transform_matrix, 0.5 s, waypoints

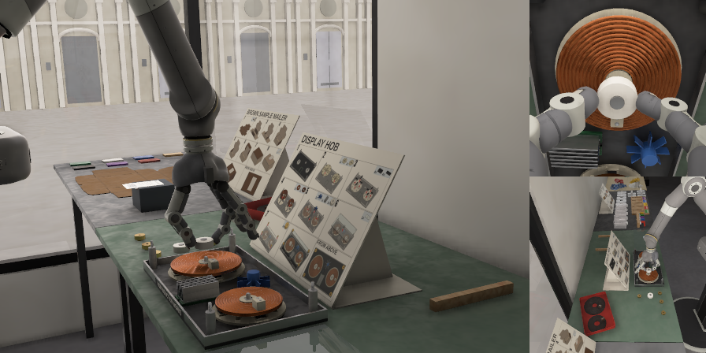R 482 -84 939, 0 0 -100, 100 -9 0, 33, tips 0 -30 176, 30 103 174, 0 27 177, -30 98 175. Base. Camera -5 -1200 1292, 49 85 -19, 86 -50 -4
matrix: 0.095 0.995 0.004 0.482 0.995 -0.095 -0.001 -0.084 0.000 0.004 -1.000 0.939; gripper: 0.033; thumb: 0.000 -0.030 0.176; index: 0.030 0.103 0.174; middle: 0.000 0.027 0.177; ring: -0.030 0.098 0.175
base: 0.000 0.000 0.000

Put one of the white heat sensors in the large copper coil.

matrix: 0.094 0.996 0.004 0.483 0.996 -0.094 -0.001 -0.085 -0.001 0.004 -1.000 0.923; gripper: 0.018; thumb: 0.000 -0.016 0.172; index: 0.030 0.108 0.170; middle: 0.000 0.005 0.170
